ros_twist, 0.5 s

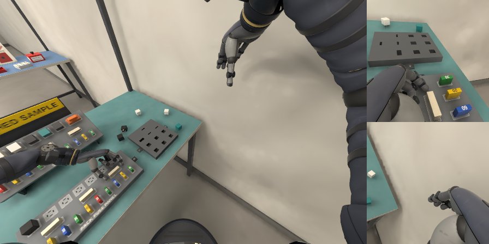R 494 -123 398, 0 0 -100, 100 0 0, 96, tips 15 -12 123, 21 106 124, 4 106 125, -13 107 122, -28 104 102. L 355 298 40, -40 -58 -71, -82 57 0, 38, tips 15 -10 124, 15 -82 125, 6 -43 69, -10 -42 59, -22 -40 54. Base. Head 0 45. Camera 131 0 552, 71 0 -71, 0 -100 0

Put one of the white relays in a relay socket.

right_twist: {linear: {x: 0.000, y: 0.000, z: 0.000}, angular: {x: 0.00, y: 0.00, z: 0.00}}
right_gripper: {position: 0.096}
right_thumb: {thumb_x: 0.000, thumb_y: 0.000, thumb_z: 0.000}
right_index: {index_x: 0.000, index_y: 0.000, index_z: 0.000}
right_middle: {middle_x: 0.000, middle_y: 0.000, middle_z: 0.000}
right_ring: {ring_x: 0.000, ring_y: 0.000, ring_z: 0.000}
right_little: {little_x: 0.000, little_y: 0.000, little_z: 0.000}
left_twist: {linear: {x: 0.055, y: -0.027, z: 0.089}, angular: {x: 0.16, y: -0.11, z: 0.06}}
left_gripper: {position: 0.037}
left_thumb: {thumb_x: 0.000, thumb_y: -0.002, thumb_z: 0.000}
left_index: {index_x: 0.000, index_y: 0.000, index_z: 0.000}
left_middle: {middle_x: 0.000, middle_y: -0.002, middle_z: 0.005}
left_ring: {ring_x: 0.000, ring_y: 0.001, ring_z: 0.005}
left_little: {little_x: 0.000, little_y: 0.001, little_z: 0.009}
cmd_vel: {linear: {x: 0.000, y: 0.000}, angular: {z: 0.000}}
head: {pan: 0.00, tilt: 0.00}
